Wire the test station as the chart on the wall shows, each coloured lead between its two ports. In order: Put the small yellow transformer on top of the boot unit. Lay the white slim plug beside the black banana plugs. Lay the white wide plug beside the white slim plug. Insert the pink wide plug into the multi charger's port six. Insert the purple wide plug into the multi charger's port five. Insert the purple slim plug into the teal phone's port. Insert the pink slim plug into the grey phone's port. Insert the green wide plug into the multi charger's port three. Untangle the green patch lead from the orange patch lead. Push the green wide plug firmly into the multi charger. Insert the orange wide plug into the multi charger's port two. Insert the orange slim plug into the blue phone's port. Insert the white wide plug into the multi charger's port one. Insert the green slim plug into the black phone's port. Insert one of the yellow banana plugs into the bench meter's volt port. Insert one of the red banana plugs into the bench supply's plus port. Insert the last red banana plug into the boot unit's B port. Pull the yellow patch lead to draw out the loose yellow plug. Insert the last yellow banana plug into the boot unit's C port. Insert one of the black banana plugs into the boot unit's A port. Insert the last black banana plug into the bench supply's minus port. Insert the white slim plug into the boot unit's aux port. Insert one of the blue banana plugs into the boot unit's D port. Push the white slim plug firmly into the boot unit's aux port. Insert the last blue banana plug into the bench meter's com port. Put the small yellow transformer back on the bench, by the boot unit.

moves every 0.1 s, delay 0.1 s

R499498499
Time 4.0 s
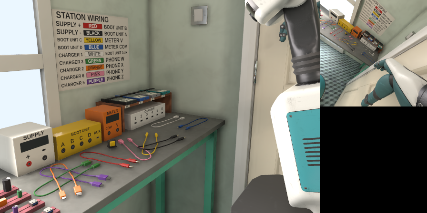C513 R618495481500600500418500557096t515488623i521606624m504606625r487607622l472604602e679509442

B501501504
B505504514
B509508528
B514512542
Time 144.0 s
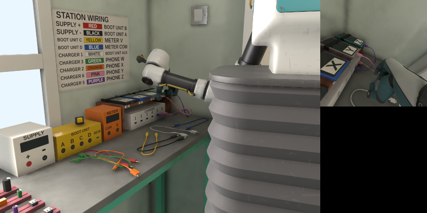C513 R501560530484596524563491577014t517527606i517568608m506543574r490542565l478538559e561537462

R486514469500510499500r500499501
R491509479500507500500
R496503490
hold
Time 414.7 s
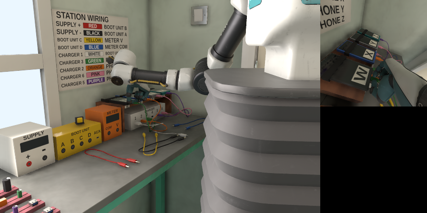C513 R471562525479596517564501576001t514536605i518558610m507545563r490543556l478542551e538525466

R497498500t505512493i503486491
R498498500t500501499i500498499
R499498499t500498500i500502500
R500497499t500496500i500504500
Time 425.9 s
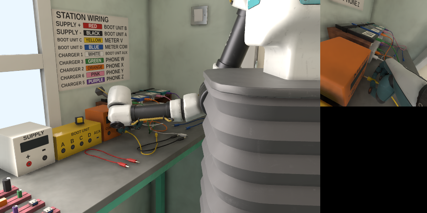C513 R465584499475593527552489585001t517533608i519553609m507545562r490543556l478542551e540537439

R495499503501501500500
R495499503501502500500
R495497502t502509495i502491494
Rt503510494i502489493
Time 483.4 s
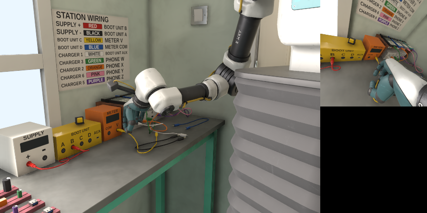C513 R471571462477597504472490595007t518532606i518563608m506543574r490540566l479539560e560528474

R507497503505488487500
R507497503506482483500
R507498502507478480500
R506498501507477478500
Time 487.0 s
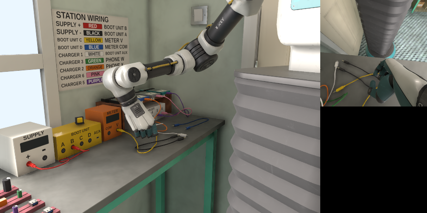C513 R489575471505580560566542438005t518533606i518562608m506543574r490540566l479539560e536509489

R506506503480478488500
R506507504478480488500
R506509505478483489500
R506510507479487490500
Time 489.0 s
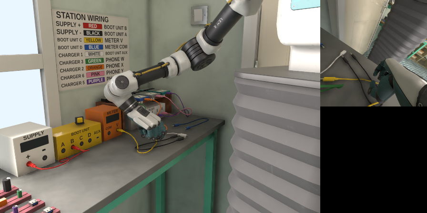C513 R494584474512597520592496461005t518533606i518562608m506543574r490540566l479539560e534508489

R504504504490475502500
R504504505490475502500
R503504505490475502500
R502504505490475502500
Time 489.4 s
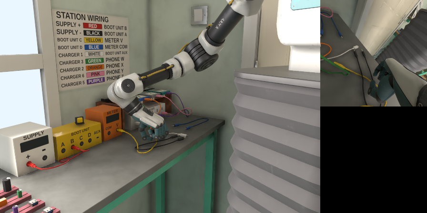C513 R495586476505599509600495493005t518533606i518562608m506543574r490540566l479539560e536508490

R502504504491477502500
R502507502494485501500
R501509501
R500509499
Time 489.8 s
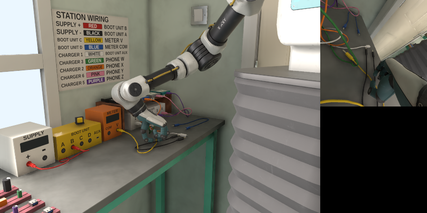C513 R495588478503600498597498523005t518533606i518562608m506543574r490540566l479539560e539508491

R500505499500500500500t500504500i500495500
R501502498
Ri501494500
R500499499t500502500i501495500
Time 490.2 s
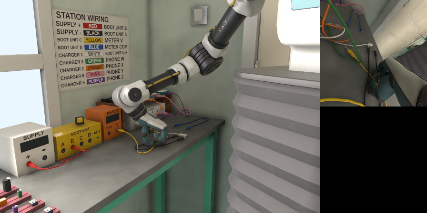C513 R496591478503600497597498524001t518535606i518559608m506543574r490540566l479539560e540512488

Ri501495500
Rt500502500i500495500
Rt500503500i500495499
R500498499t500504500i500495499
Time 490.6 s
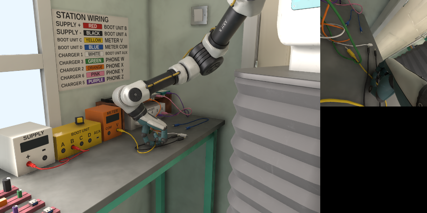C513 R496591478503600497597498524000t518537607i519553608m506543574r490540566l479539560e540512488

R500496499t500505499i501495498
R500493499t500505499
R500491499500501500500t500502498i500498498
R500490498501506501500t501505497i501495497m500500498r500500498l500500498
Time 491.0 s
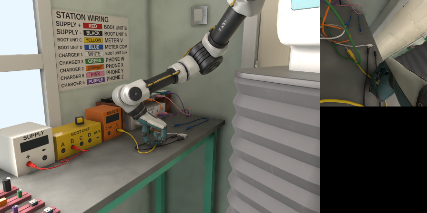C513 R495590478503600497597498524000t517539608i519551609m506543574r490540566l479539560e540511489

R500490498502511503500t501506496i501494496m500500497r500500497
R499490498502515504500m500500497l501500497
R499490499502515504500m500500497r500500497
R499493499m500500497r500500497l501501498
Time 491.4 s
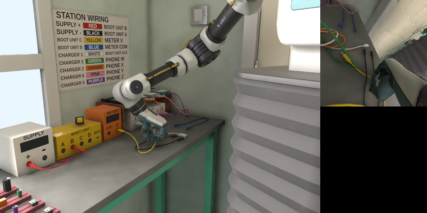C513 R495587477499600499599501512000t517539607i519551608m506543572r490540563l479539558e538503494

R500496499500504501500m500500497l500500498
Rm500500497r500500497l500500498
R500498499m500500497l500500498
Rm500500497r500501497l500501498
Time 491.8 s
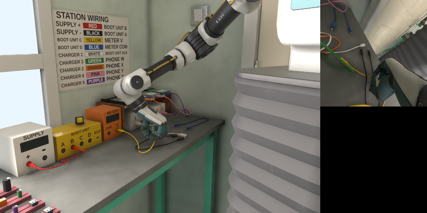C513 R495586477496600500600504503000t517539607i519551608m506543568r491540560l479540555e536498497

R500495498500499500500m500500497l500501498
R499490497501497500500l500501498
R498481495502492501500m500501498r499501499
R497472491504486501500l500501499
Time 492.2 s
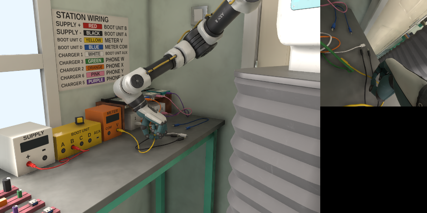C513 R495584477496600500600504505000t517539607i519551608m506544564r491541557l479541552e536497497

R495467489509488505500m500501499r499501499
R494468489516497510500r500502499
R494473490520507516500
R494479491520514519500
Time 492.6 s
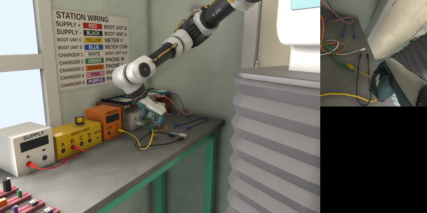C513 R493574474489599511598509518000t517539607i519551608m506545563r490542556l478542551e531487500

R495485492517518520500
R495489493514521521500
R495490493512523521500
R495491493510524521500
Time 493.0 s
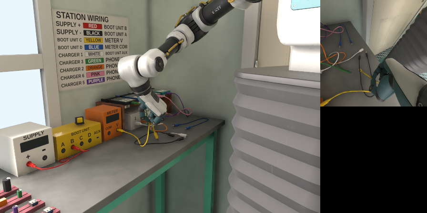C513 R490567472469587537594533501000t517539607i519551608m506545563r490543556l478542551e531484501

R495492493508525521500
R495494494506525521500
R495495494505524520500
R496495495504522518500
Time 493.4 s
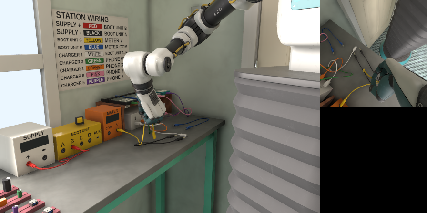C513 R488564471462572558578559477000t517539607i519551608m506545563r490543556l478542551e533486501

R497496495502518515500
R498497497501513511500
R499498497501508506500
hold
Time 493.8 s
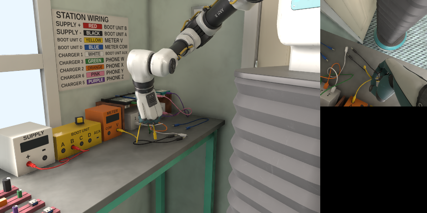C513 R487562471464563569556574462000t517538607i519551608m506545563r490543556l478542551e535488501

R499499497500501501500
hold
hold
R500500499
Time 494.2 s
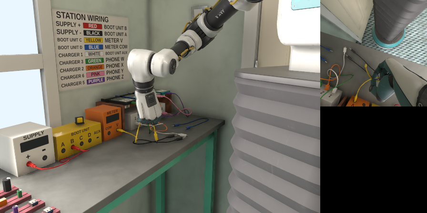C513 R486562470465562570553575460000t517538607i519551608m506545563r490543556l478542551e536490501

hold
hold
hold
R497494498501501502500
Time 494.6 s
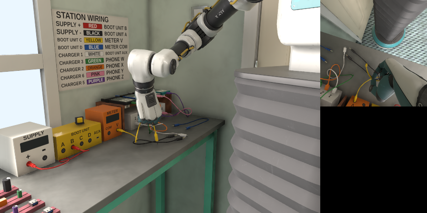C513 R486562470465562570553575460000t517538607i519551608m506545563r490543556l478542551e536490501

R494489498502503505500e481472504
R490485497503510510500e476465503
R489485496502516516500e485480501
R489487495501522519500e497498500
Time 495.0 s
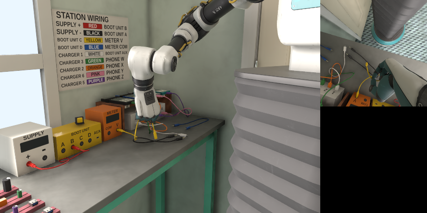C513 R485559471465558573546579459000t517538607i519551608m506545563r490543556l478542551e531481502

R492490495500524520500e509515499
R493493496499524520500e507512500
R494494496498524521500e505507500
R493494497498525521500e503502500
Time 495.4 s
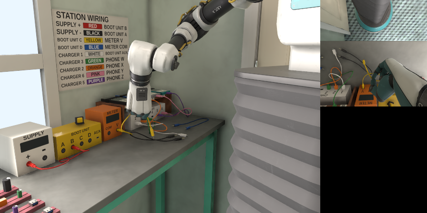C513 R482555470475550583510586450000t517538607i519551608m506545563r490543556l478542551e531483501

R494495497497525520500e505505500
R494497497496525520500e507508500
R495497496495524520500
R495497496494524520500
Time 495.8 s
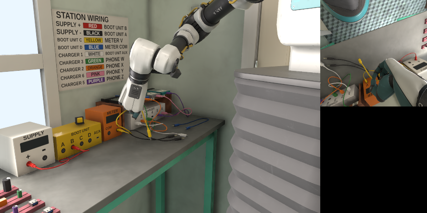C513 R480553469490550586470581450000t517538607i519551608m506545563r490543556l478542551e533485501

R495497496494524520500
R495497496493524520500
R495498495492523520500
R495498495492523520500
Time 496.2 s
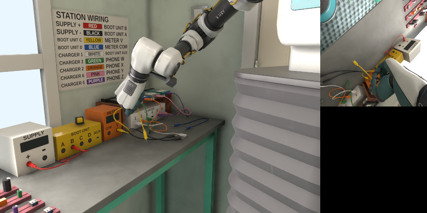C513 R478552468504557582435564459000t517538607i519551608m506545563r490543556l478542551e537491501

R496498495491523520500
R496499494490523520500
R496499494490522520500
R496500493489522520500
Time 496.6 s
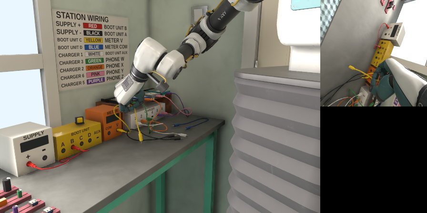C513 R477552466511569571411538476000t517538607i519551608m506545563r490543556l478542551e540493501

R496499493489522520500
R496500493488522520500
R496500493487522519500
R496500492486521518500
